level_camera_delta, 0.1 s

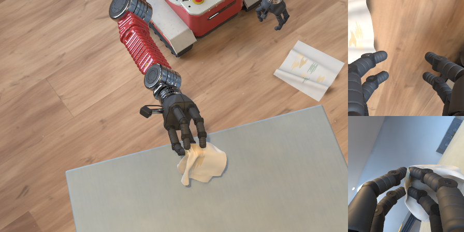R -26 1213 490, 33 -33 -89, -26 87 -42, 0, tips 19 -4 148, 18 12 147, -18 8 148, -18 -7 148. L 281 1993 1345, 0 100 0, -81 0 59, 57, tips 18 36 147, 18 -37 147, -18 -37 146, -18 37 146. Camera 2164, -5 91 42, 100 6 0

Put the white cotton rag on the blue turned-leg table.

R503493503491497516499t500512494i500484494m500482492r500519491 L500500500500500500501t500501499i500500500m500501500r500499500
